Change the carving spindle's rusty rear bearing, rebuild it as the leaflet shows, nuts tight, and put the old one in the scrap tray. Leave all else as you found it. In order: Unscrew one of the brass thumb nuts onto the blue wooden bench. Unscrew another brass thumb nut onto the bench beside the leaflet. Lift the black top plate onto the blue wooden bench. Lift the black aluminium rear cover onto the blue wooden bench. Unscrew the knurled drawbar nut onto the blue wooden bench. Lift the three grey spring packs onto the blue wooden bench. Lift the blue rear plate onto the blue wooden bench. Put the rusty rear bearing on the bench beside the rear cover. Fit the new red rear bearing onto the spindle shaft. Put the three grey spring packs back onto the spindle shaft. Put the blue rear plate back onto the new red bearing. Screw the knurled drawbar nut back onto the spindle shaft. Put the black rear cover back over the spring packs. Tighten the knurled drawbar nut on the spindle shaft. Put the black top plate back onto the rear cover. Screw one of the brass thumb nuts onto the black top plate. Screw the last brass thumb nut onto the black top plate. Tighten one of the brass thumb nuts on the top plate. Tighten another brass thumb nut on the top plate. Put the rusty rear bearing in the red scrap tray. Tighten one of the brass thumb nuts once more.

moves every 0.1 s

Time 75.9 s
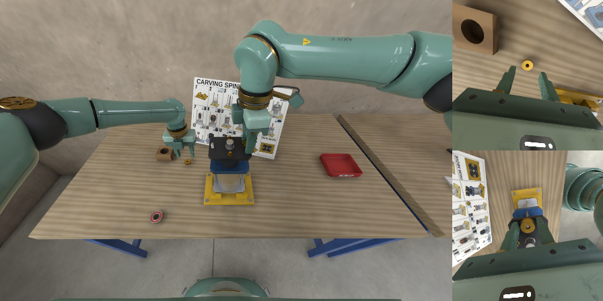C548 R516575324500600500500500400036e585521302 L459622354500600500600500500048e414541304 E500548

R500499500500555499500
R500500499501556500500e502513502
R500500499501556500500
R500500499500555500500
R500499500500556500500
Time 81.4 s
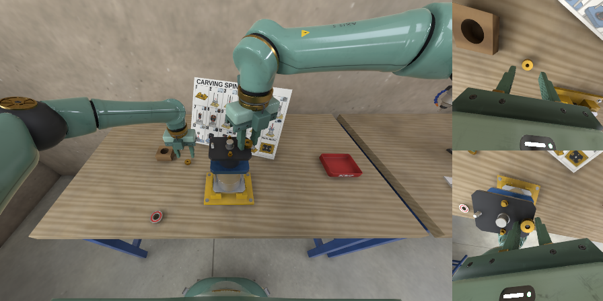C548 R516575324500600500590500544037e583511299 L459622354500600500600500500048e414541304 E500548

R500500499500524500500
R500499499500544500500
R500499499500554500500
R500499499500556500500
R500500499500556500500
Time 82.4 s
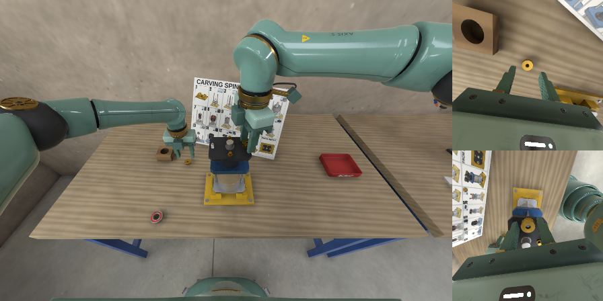C548 R516575324500600500532500405037e584518301 L459622354500600500600500500048e414541304 E500548

R500500499500556500500
R501500500500556500500
R500499500500556500500
R500499499500556500500
R500499499500555499500
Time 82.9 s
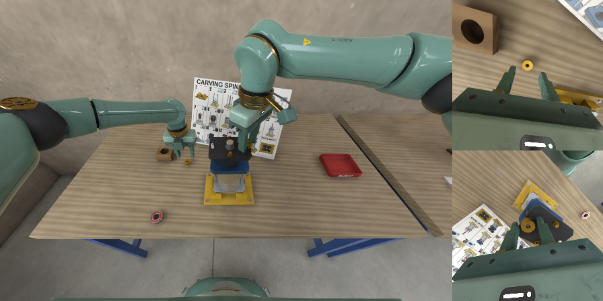C548 R516575324500600500427500432037e585522302 L459622354500600500600500500048e414541304 E500548

R500500499500556499500e499513503
R500500499500555500500
R500500499500556500500
R500499500500556500500
R500500499500556500500
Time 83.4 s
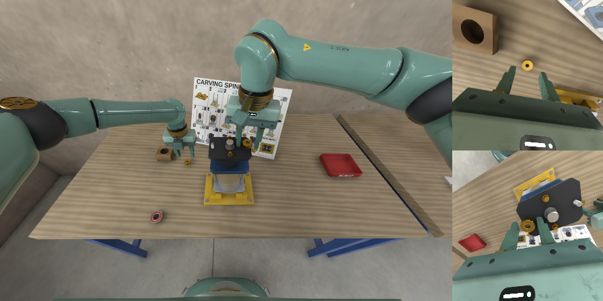C548 R516575324500600500405500530037e585528303 L459622354500600500600500500048e414541304 E500548

R500500499500555499500
R500500500500556499500
R500500499500556500500
R500499499500556500500
R500499499499555500500
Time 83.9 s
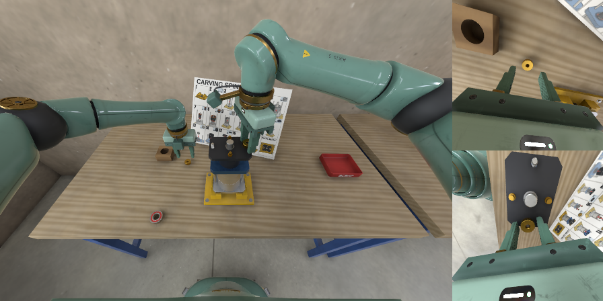C548 R516575324500600500478500597037e584534304 L459622354500600500600500500048e414541304 E500548

R500500499499556500500
R500500499500556499500e495516502
R500500499500551499500
R499500499500532500500
R500499500500512500463
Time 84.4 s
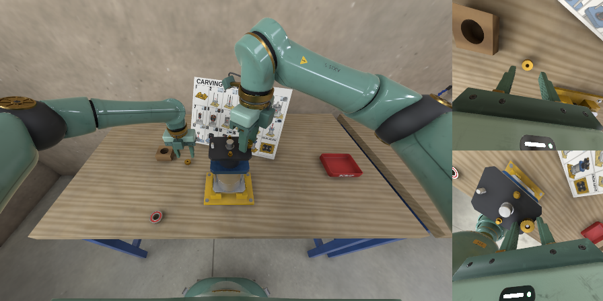C548 R516574323500600500563500578037e582540304 L459622354500600500600500500048e414541303 E500548

hold
R500500499500496500500
R500500500500477500500
R500500500500456500500
R500500500500446501500
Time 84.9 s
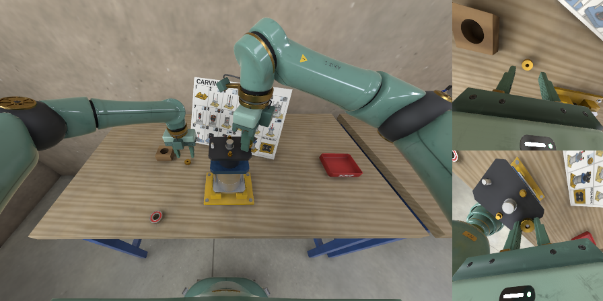C547 R516574324500600500536500593027e583538304 L459622354500600500600500500048e414541304 E500548

R500500500500444501500
R500500500501444500500
R500500500501443500500
R500500500501444500500
R500500500501445500500
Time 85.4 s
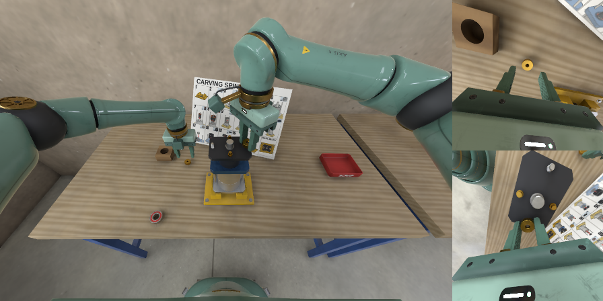C547 R516574324500600500437500577027e584530304 L459622354500600500600500500048e414541304 E500548

R500500500500444500500
R500500500500444501500
R500500500500445501500e502492498
R500500500501444501500
R500500500501444501500
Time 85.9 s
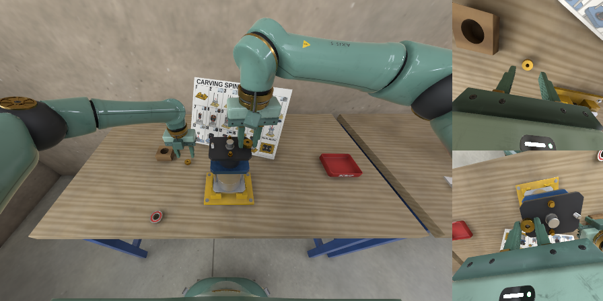C547 R516574324500600500401500484027e585524303 L459622354500600500600500500048e414541304 E500548

R500500500500445501500
R500500500500444500500
R500500500500444500500
R500500500500444501500
R500500500500445501500
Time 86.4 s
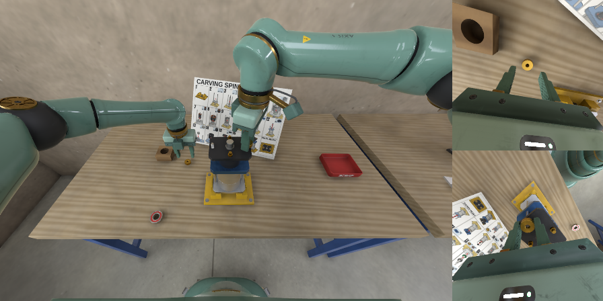C547 R516574324500600500465500406027e584519301 L459622354500600500600500500048e414541304 E500548

R500500500500444500500
R500500500500443500500e499495499
R500500500500445500500
R500500500500444500500
R500500500500444500500
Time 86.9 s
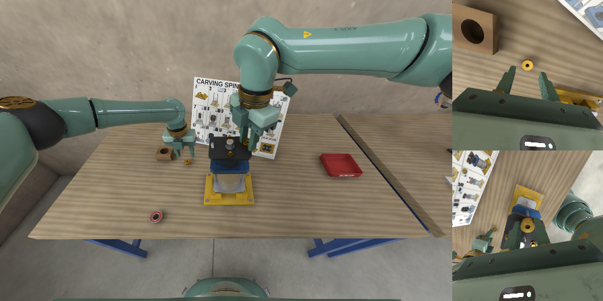C547 R516574324500600500563500423027e584515300 L459622354500600500600500500048e414541304 E500548

R500500500500444500500
R500500500500444500500
R500500500500445500500
R500500500500445500500
R500500500500448500500
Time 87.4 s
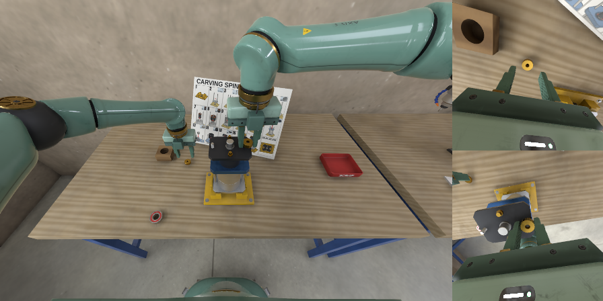C547 R516574324500600500599500515027e584511299 L459622354500600500600500500048e414541304 E500548

R500500500500467500500
R500500500500488500500
hold
hold
R500500500500500500510
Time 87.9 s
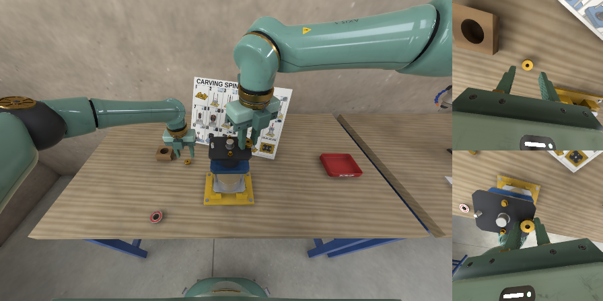C547 R516574324500600500590500544027e583511299 L459622354500600500600500500048e414541304 E500548

R500500500500504500500
R500500499500524500500
R500499499500544500500
R500499499500553500500
R500500499500555500500
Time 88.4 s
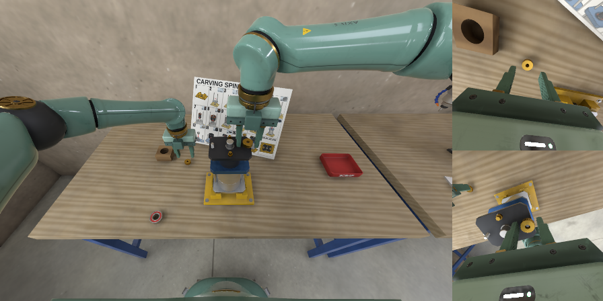C548 R516574324500600500598500481037e584512299 L459622354500600500600500500048e414541304 E500548

R500500499500556500500e502509503
R500499499500557500500
R500499500500556500500
R500500500500555500500
R500500500500556500500
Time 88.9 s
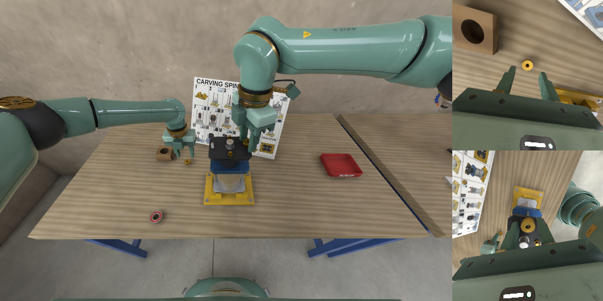C548 R516574324500600500532500405037e584516300 L459622354500600500600500500048e414541304 E500548

R500500499500556500500
R500499499501555500500
R500499499500555500500
R500500499500556500500
R500500500500556499500
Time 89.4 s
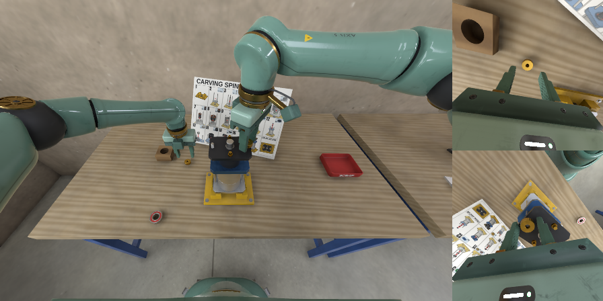C548 R516574323500600500434500425037e585519301 L459622354500600500600500500048e414541303 E500548

R500500499500556499500e499512503
R500499499500556500500
R501500499500556500500
R500500499500556500500
R500500499500555499500
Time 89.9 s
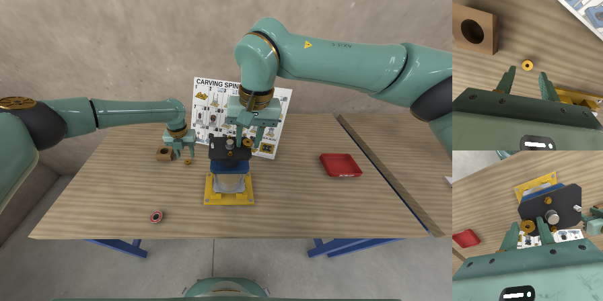C548 R516574323500600500402500520037e585525303 L459622354500600500600500500048e414541303 E500548

R500499500500555499500
R500499500500556500500
R500500499500556500500
R500500499500555500500
R500500499500555500500
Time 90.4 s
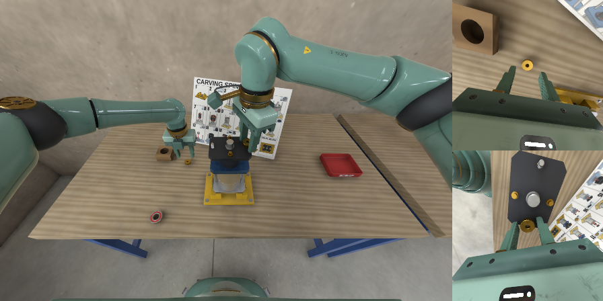C548 R516574324500600500468500595037e584531303 L459622354500600500600500500048e414541304 E500548

R500499499500555499500e496515502
R500499499499556499500
R499500500499555500500
R499500500500552500500
R500500499500533500500
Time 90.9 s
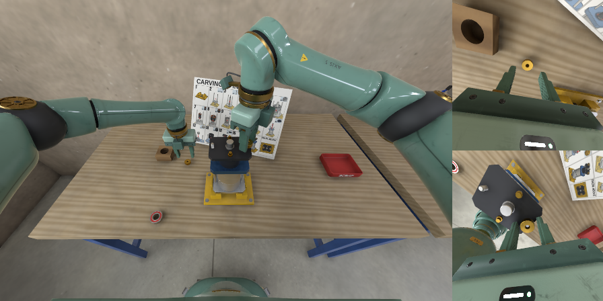C548 R516574324500600500561500579037e583539304 L459622354500600500600500500048e414541304 E500548

R500500499500512500463
hold
R500499499500496500500
R500499499501477500500
R500499499501456500500
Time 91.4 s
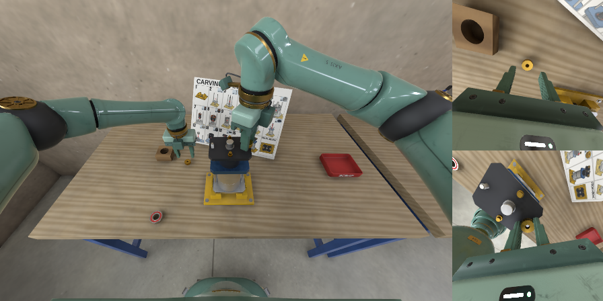C548 R516574324500600500545500589025e583538304 L459622354500600500600500500048e414541303 E500548

R500499499500446500500
R500499499500444500500
R500499500500444500500
R500499500500444500500
R500499500501445501500
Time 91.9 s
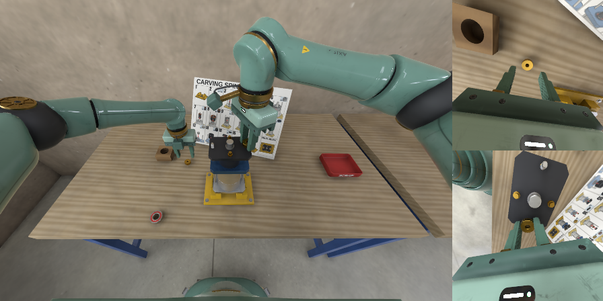C547 R516574324500600500445500583025e584531304 L459622354500600500600500500048e414541304 E500548

R500499500500444501500
R500499500500444500500
R500499500501444500500e502491498
R500499500501445501500
R500499500500445501500
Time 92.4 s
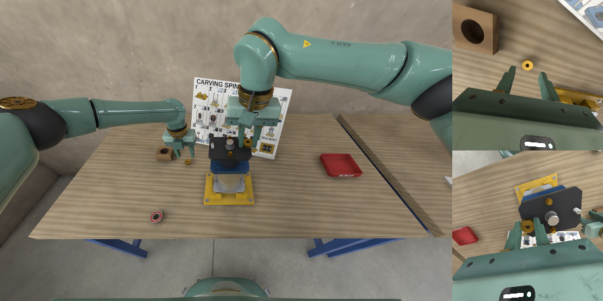C548 R516574323500600500400500505025e585525303 L459622354500600500600500500048e414541304 E500548

R500499500500444501500
R500499500500444501500
R500499500500444501500
R500499500500444501500
R500499500500444501500
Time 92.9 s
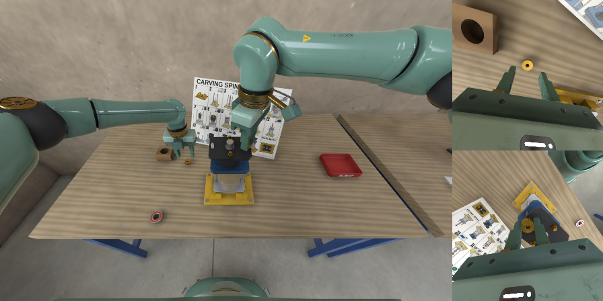C547 R517574324501600500446500416025e584519301 L459622354500600500600500500048e414541304 E500548

R500499500500444501500
R500499500500444501500
R500499500500444501500
R500499500500444501500
R500499499499444500500
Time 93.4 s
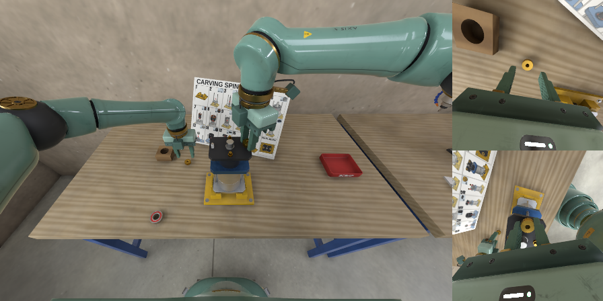C548 R517574324500600500555500416025e584515300 L459622354500600500600500500048e414541304 E500548

R500499499500444500500
R500499499500445500500
R500499499499444500500
R500499499499444500500
R500499499500444500500
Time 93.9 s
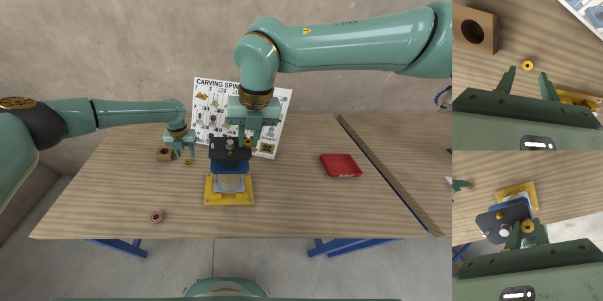C548 R516574324500600500600500506025e584511299 L459622354500600500600500500048e414541304 E500548

R500499499500448500500
R500499499500467500500
R500499499500488500500
hold
hold
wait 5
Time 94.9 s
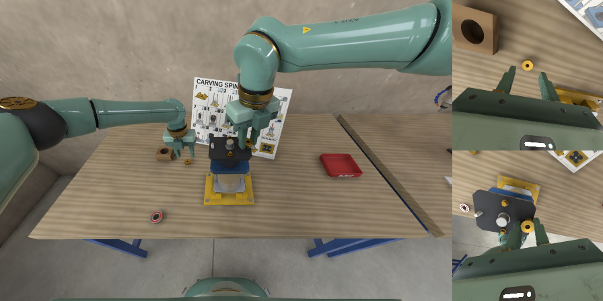C548 R516574324500600500590500544025e583510299 L459622354500600500600500500048e414541304 E500548

R500499499500500500512
R500499499500504500500
R500499499500524500500
R500499499500545500500e501506502
R501499499500554500500
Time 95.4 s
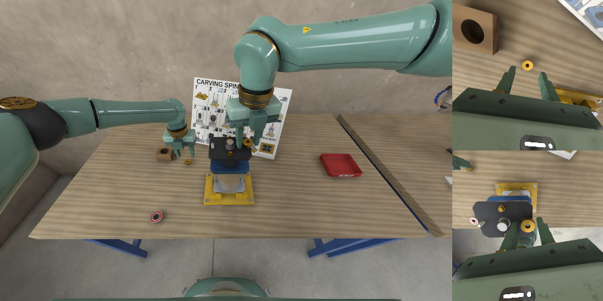C548 R516574324500600500599500511037e584511299 L459622354500600500600500500048e414541304 E500548

R501500499500556500500
R500500499500556500500
R500500499500556500500
R500499500500555500500
R500499500500555500500
